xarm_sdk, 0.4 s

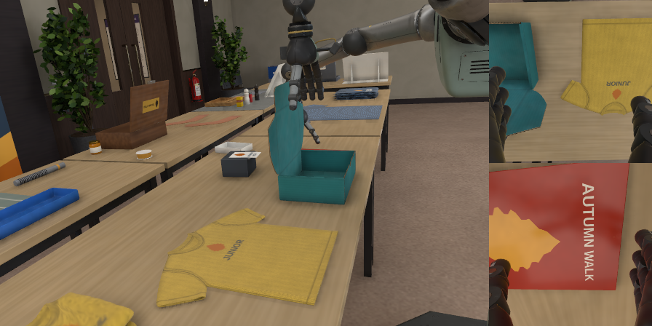R 621 -441 69, -9 1 -100, 99 -5 -9, 126, tips 0 -76 145, 23 74 147, 0 74 147, -23 74 147. L 439 169 345, 0 1 -100, 8 100 1, 126, tips 0 76 145, 23 -74 147, 0 -74 147, -23 -74 147. Base. Camera 196 1087 480, 40 -87 -30, -92 -39 -9
right.set_servo_cartesian([621.3, -440.5, 68.8, -175.0, -0.1, 87.1])
right.set_gripper_position(850)
right.move_thumb(0.0, -75.5, 145.0)
right.move_index(23.0, 73.6, 146.7)
right.move_middle(0.0, 74.1, 146.7)
right.move_ring(-23.0, 74.1, 146.7)
left.set_servo_cartesian([438.5, 169.2, 345.0, 179.6, 0.0, 175.6])
left.set_gripper_position(850)
left.move_thumb(0.0, 75.7, 144.9)
left.move_index(23.0, -74.1, 146.5)
left.move_middle(0.0, -74.1, 146.5)
left.move_ring(-23.0, -74.1, 146.5)
base.move(0.0, 0.0, 0.0)

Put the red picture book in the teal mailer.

right.set_servo_cartesian([625.3, -440.2, 65.7, -174.6, -0.1, 87.1])
right.move_thumb(0.0, -75.3, 145.1)
right.move_index(23.0, 73.5, 146.4)
right.move_middle(0.0, 74.2, 146.7)
right.move_ring(-23.0, 73.5, 146.7)
left.set_servo_cartesian([443.9, 169.3, 342.7, 179.7, -0.4, 175.6])
base.move(0.9, 0.0, 0.0)
